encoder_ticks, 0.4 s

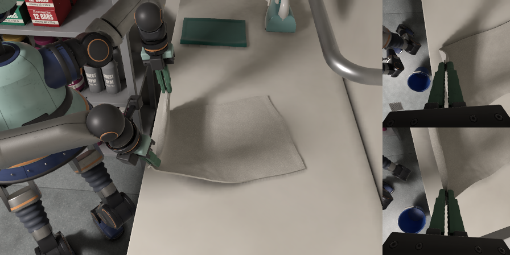R joints 113 -5 -96 63 -55 73 -54, 439 159 1014, -4 41 -91, 87 46 17, 4. L joints 27 114 4 137 120 -95 0, 251 341 1011, 9 10 -99, 67 73 13, 4. Torso joints 258. Camera 882 -99 1692, -51 43 -74, 65 76 0
3328,1996,960,2761,1427,2874,1431,4,2355,3342,2091,3602,3417,966,2047,4,258

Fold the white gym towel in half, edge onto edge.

3388,2118,977,2860,1405,2913,1374,0,2154,3542,2370,3566,3547,1071,2115,0,259
